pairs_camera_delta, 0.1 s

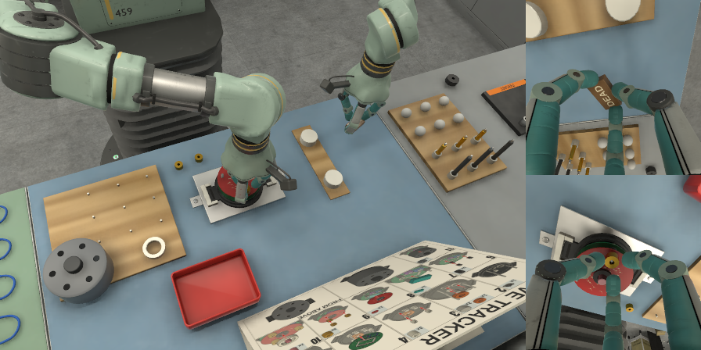R -33 20 738, -9 51 86, -95 22 -23, 23, tips 0 -20 146, 17 10 147, -17 10 146. L 201 -128 841, -8 51 86, -69 -64 32, 27, tips 0 7 146, 26 -12 148, -26 -11 148. Base. Camera 721, 8 -51 -86

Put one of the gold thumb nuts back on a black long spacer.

R: position x=+1 y=+1 z=+0 rotation rx=+3.0 ry=-17.1 rz=-29.8 grip=+1 thumb thumb_x=+0 thumb_y=+1 thumb_z=-1 index index_x=+0 index_y=+0 index_z=-1 middle middle_x=+0 middle_y=+0 middle_z=+0 | L: position x=+0 y=+0 z=+0 grip=-15 thumb thumb_x=+0 thumb_y=-2 thumb_z=-1 index index_x=-21 index_y=+5 index_z=-8 middle middle_x=+22 middle_y=+4 middle_z=-8 | base forward=+0 left=+0 turn_left=+0.0
